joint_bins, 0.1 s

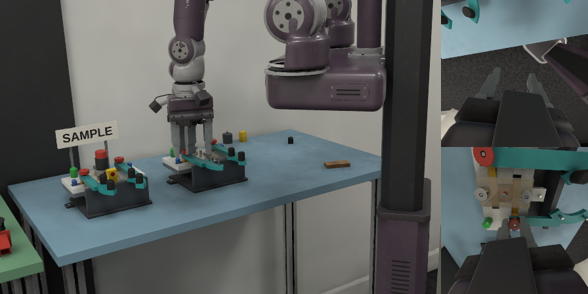R joints -15 46 34 84 0 15 132, 435 -87 98, 1 0 -100, -89 45 -1, 24. L joints -2 1 62 108 1 8 -59, 300 182 180, 1 0 -100, -87 -50 -1, 60. Torso joints 904. Base. Camera -185 1296 527, 34 -90 -27, -94 -34 -5

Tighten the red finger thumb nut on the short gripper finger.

128 128 128 128 128 128 128 1 128 128 128 128 128 128 128 162 128 128 128 128
